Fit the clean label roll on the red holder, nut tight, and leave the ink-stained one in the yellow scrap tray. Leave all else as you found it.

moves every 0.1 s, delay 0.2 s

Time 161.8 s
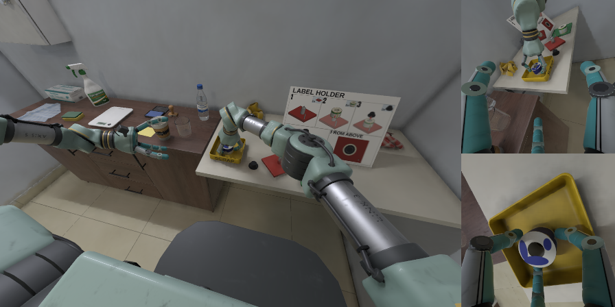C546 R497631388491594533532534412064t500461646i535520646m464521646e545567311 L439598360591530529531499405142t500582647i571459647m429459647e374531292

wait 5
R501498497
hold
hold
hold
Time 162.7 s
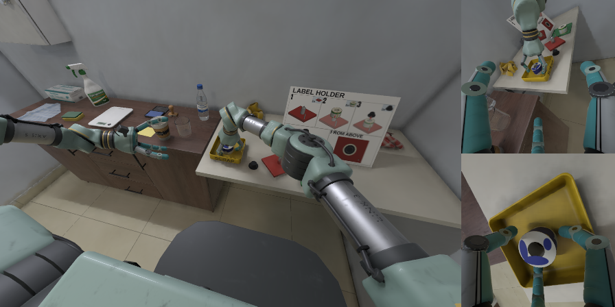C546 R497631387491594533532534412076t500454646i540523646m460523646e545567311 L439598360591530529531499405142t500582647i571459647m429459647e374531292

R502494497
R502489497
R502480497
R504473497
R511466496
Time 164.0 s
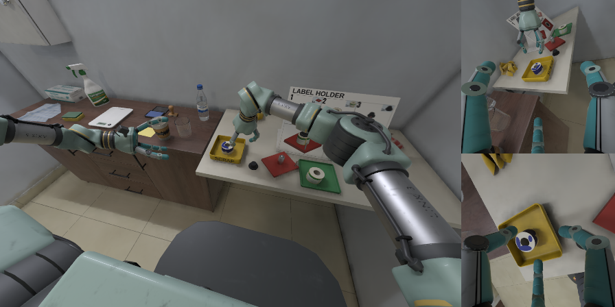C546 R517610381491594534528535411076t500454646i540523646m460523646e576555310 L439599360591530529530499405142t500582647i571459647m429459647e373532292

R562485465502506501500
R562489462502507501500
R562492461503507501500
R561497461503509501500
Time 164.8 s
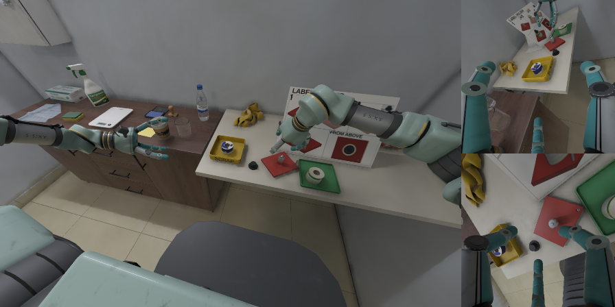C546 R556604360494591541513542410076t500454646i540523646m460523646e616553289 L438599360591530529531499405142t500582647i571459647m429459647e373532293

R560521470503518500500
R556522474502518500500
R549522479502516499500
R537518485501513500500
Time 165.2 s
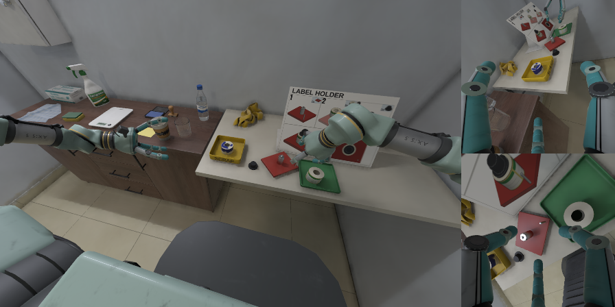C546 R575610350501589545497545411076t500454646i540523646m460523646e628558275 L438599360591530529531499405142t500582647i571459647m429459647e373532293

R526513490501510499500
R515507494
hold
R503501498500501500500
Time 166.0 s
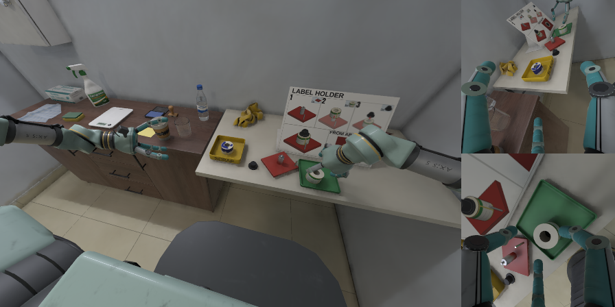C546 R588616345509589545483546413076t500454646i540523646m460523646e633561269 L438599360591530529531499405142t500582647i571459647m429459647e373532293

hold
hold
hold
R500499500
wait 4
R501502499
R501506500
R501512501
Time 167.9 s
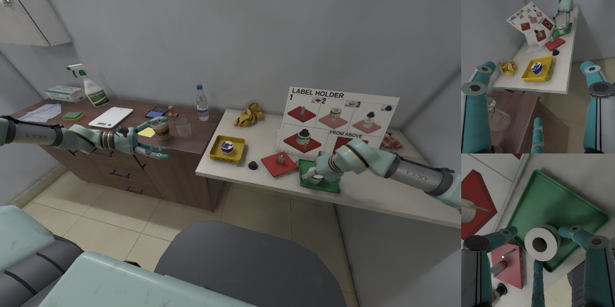C546 R588629347509589545483546413076t500454646i540523646m460523646e631569269 L438599360591530529531499405142t500582647i571459647m429459647e373532293

hold
hold
Rt500504500i496498500m503498500
Rt500512500i490494500m510494500
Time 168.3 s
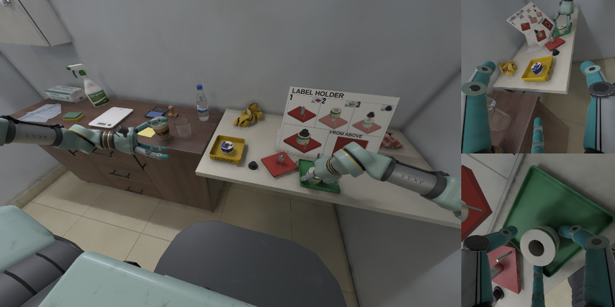C546 R588631347509589545483546413076t500454647i540523646m460523646e631570269 L438599360591530529531499405142t500582647i571459647m429459647e373532293

Rt500512500i490494500
Rt500512500i490494500m510494500
Rt500501500i496498500m503498500
Rt500504499i494497499m505497499
Rt500509497i488493496m511494496
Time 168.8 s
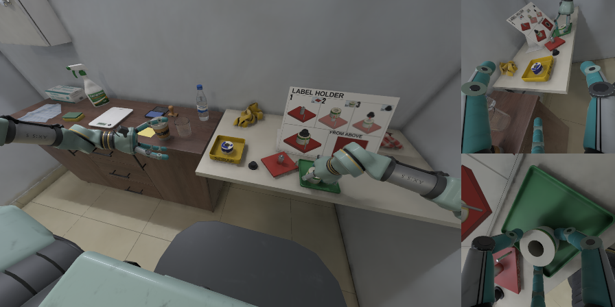C546 R588631347509589545483546413057t500464647i532519647m468519647e631570269 L438599360591530529531499405142t500582647i571459647m429459647e373532293

Rt500513496i485491495m515492495
hold
Rt500510497i485492495
hold
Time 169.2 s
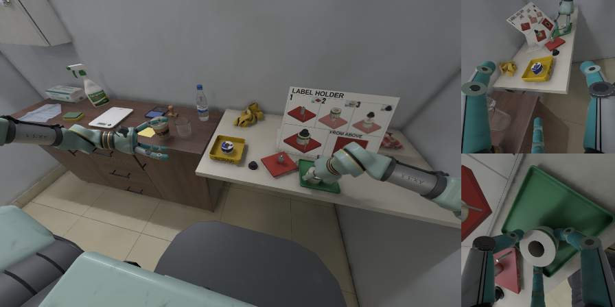C546 R588631347509589545483546413054t500466646i532518646m469518646e631570269 L438599360591530529531499405142t500582647i571459647m429459647e373532293

hold
R500495499
R500490499
R500480499
R498471500500501500500
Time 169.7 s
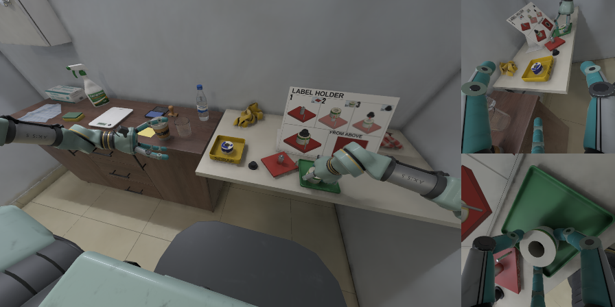C546 R588631347509589545483546413053t500467646i531518646m469517646e631569269 L438599360591530529531499405142t500582647i571459647m429459647e373532293

R493462503m515495496
R485456508499502501500
R473457516499502501500
R462463523498503501500
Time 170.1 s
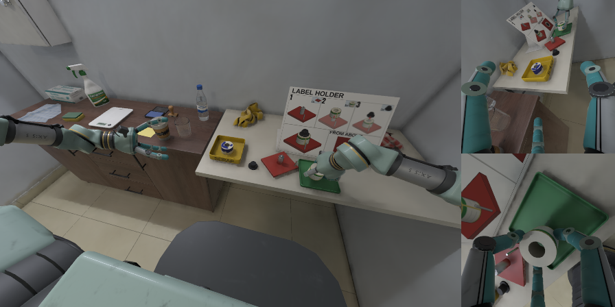C546 R587622347509589545483546413053t500467646i532518646m469517646e631564271 L438599360591530529531499405142t500582647i571459647m429459647e373532293

R451474531496503501500
R445484535495503501500
R445494535495503501500
R450500531495503501500
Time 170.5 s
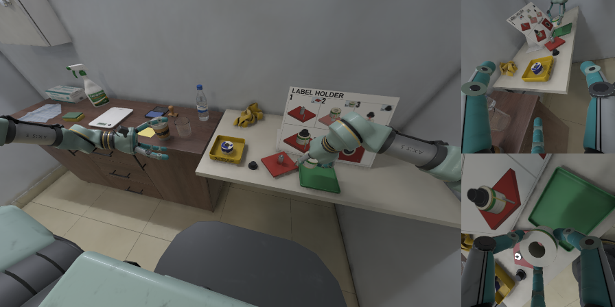C546 R575611355509590543479544412053t500467646i532518646m469517646e620558285 L438599360591530529531499405142t500582647i571459647m429459647e373532293

R462503524
R474502516497502500500
R485501509t500508498i484493495m515496496
hold
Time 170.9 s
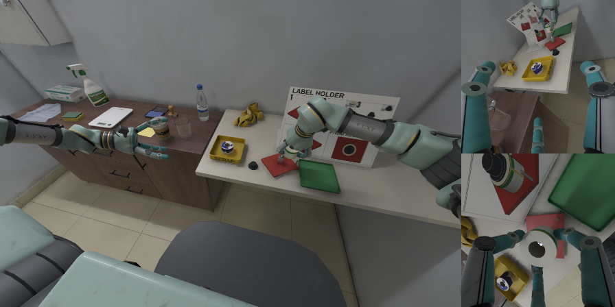C546 R560611365510592537476538411053t500467646i532518646m469517646e607557297 L438599360591530529531499405142t500582647i571459647m429459647e373532292

hold
hold
R500499499
hold
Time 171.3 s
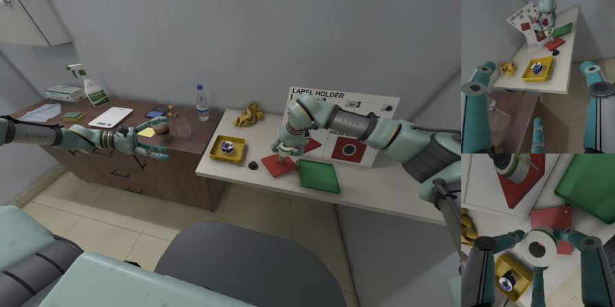C546 R557612367510593536476537410053t500467646i532518646m470518646e604557299 L438599360591530529531499405142t500582647i571459647m429459647e373532293

hold
R500501499
R500503498
R500508498500500499500
R500511498499500498500
R500515498
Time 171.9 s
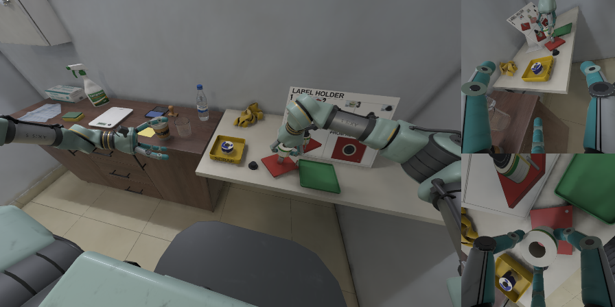C546 R557613367510593536476537410053t500467646i532518646m470518646e604558299 L438599360591530529531499405142t500582647i571459647m429459647e373532293

R500517499t500507498i483494494m516496495
R501519499
R501521499
R501521498
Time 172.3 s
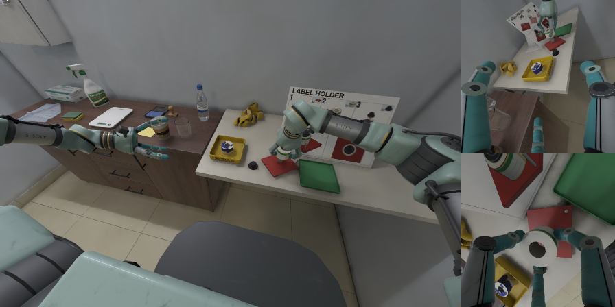C546 R557618367512593535476537410053t500467646i532518646m470518646e603561299 L438599360591530529531499405142t500582647i571459647m429459647e373532293

R501521498
R500519499
R500515499
R500510499
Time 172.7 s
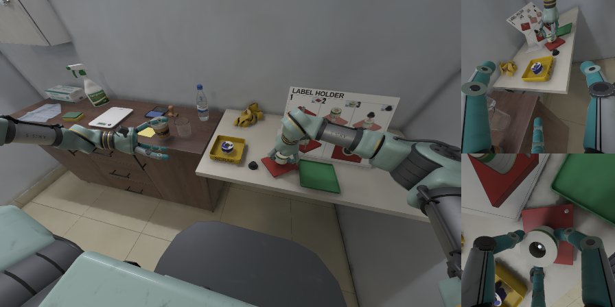C546 R557625366512593535476537410053t500468646i532519646m470518646e602565299 L438599360591530529531499405142t500582647i571459647m429459647e373532293

R501506498i483494495
hold
Rt500506498
Ri482493495
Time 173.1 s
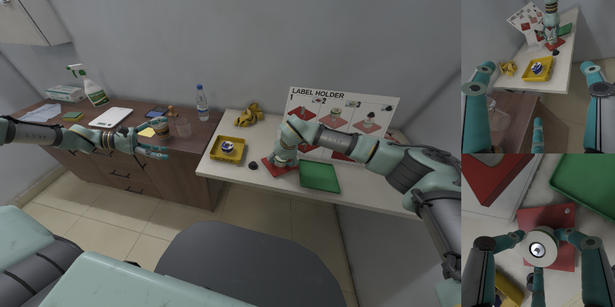C546 R557629367512593535476537410053t500468646i532519646m470518646e602567299 L438599360591530529531499405142t500582647i571459647m429459647e373532293

hold
Rt500506499
hold
R500500499t500503499i491497498m508498498
Rt500500499i499500500m500500501
Rt500498500i501501500m499501500
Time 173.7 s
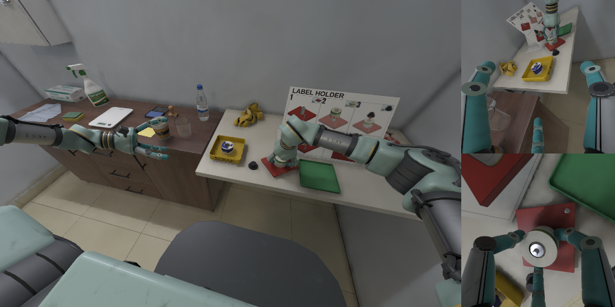C546 R557629367512593535476537410054t500467646i532519646m470518646e602567299 L438599360591530529531499405142t500582647i571459647m429459647e373532293

Rt500497500i502501500m498502500
Rt500497500i503502500m497502500
Rt500491500i507504500m493504500
R501498499t500490500i508505500m492504500
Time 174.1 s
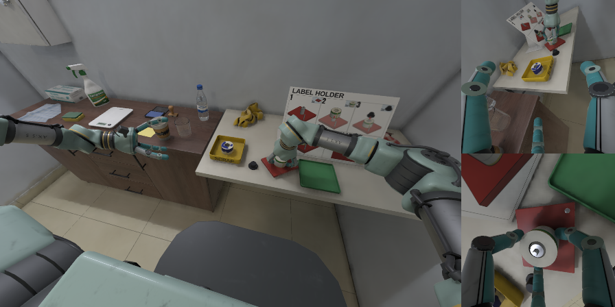C546 R557629367512593535476537410059t500464646i535520646m467520646e602568299 L438599360591530529531499405142t500582647i571459647m429459647e373532293

Rt500491501i504503500
hold
hold
R501496499
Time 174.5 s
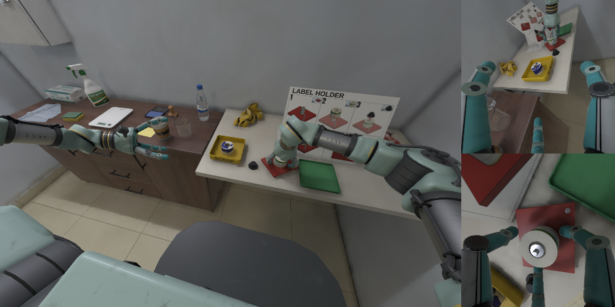C546 R557629367512593535476537410077t500454647i541524646m460524646e602568299 L438599360591530529531499405142t500582647i571459647m429459647e373532293

R501492499
R500485499m499500501
R500477498
R499468498499498499500
R497462498498494498500
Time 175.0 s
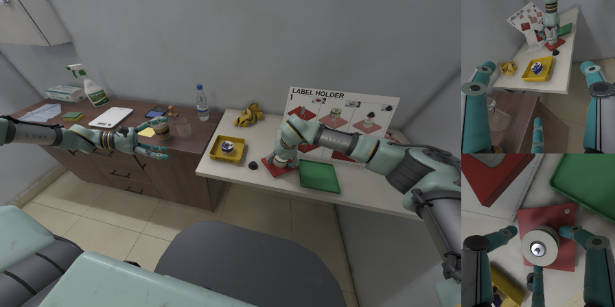C546 R557627367512593535477537410078t500453647i541524646m459524646e602565299 L438599360591530529531499405142t500582647i571459647m429459647e373532293

R492459499496486497500
R486460499493477495500
R480464499490467493500
R475469498487459491500
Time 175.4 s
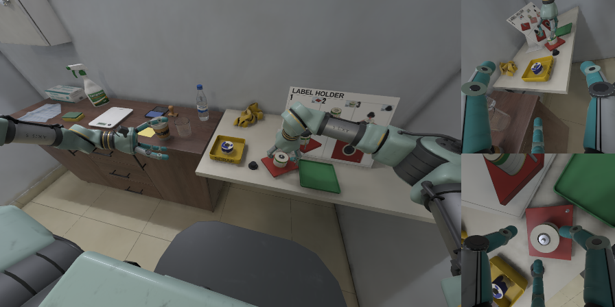C546 R555616366511594534485535408078t500453647i541524646m459524647e601556300 L438599360591530529531499405142t500582647i571459647m429459647e373532293

R471476498486454491500
R469483497485451491500
R469492497486449493500t500508500i493495500m507496500
R469502497487448494500t500512500i490494500m510494500
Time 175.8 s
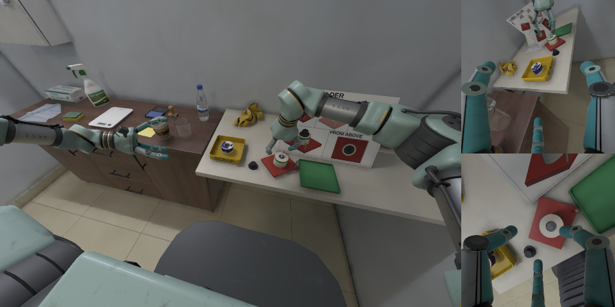C546 R547607366507597524529521407078t500453647i541524646m459524647e593546304 L438599360591530529531499405142t500582647i571459647m429459647e373532293

R470513497487448496500t500512500i490494500m510494500
R470524498488448497500t500502499i497498500m503498499
R472531498489450499500t500506498i492495498m509495497
R474534499491454500500t500501500i499499500m502499500
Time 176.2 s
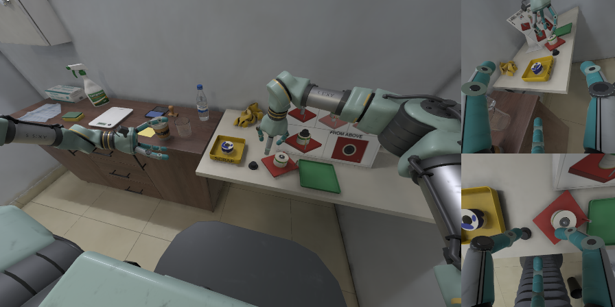C546 R537608365503599512576505435056t500465647i532518646m468518647e583545308 L438599360591530529531499405142t500582647i571459647m429459647e373532293

R479530499493462500500t500506500i494496499m507496499
R485523499495472501500t500500501i500500501m500500501
R491514499497482500500t500503499i495498499m504498499
R496507498498490501500t500498501i502501501m498501501
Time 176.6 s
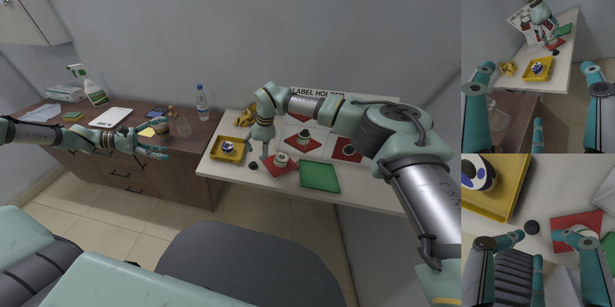C546 R529618365500600502597500478047t500468646i528516646m473516646e574550311 L438599360591530529531499405142t500582647i571459647m429459647e373532292

R498503498
Rt500498501
R500499499500499500500
hold
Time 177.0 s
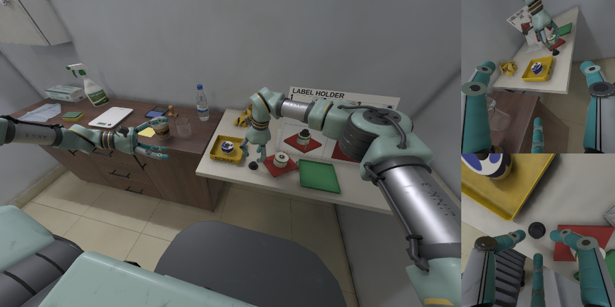C546 R527621365500600500599500490049t500467647i528516646m472516647e572551311 L438599360591530529531499405142t500582647i571459647m429459647e373532292

hold
hold
R501502498t500502500i498499500m502499500
R501505497t500501500i499500500m501500500
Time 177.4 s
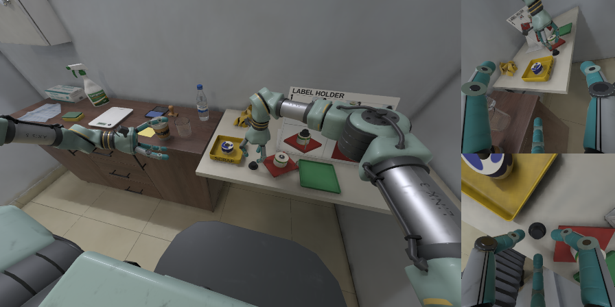C546 R527621365500600500600500491049t500467647i529516647m472516647e572551311 L438599360591530529531499405142t500582647i571459647m429459647e373532292

R501512496
R500516495
R500520495
R500522495
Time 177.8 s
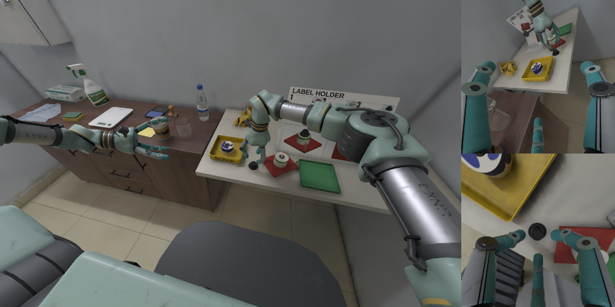C546 R527624365500600500600500490047t500468647i528516647m473516647e572553311 L438599360591530529531499405142t500582647i571459647m429459647e373532293

R501520496
R501517497
R501513497
R501508498
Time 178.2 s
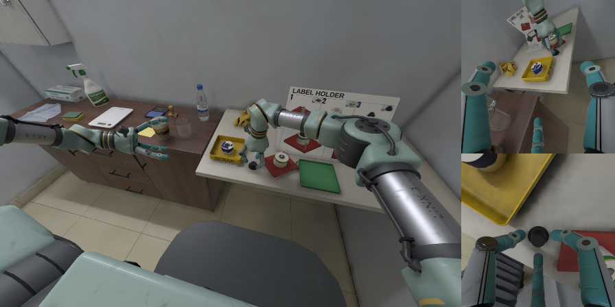C546 R527631364500600500600500490047t500468647i528516647m473516647e572558311 L438599360591530529531499405142t500582647i571459647m429459647e373532292

hold
R500501499
hold
Rt500509500i493496500m507496500
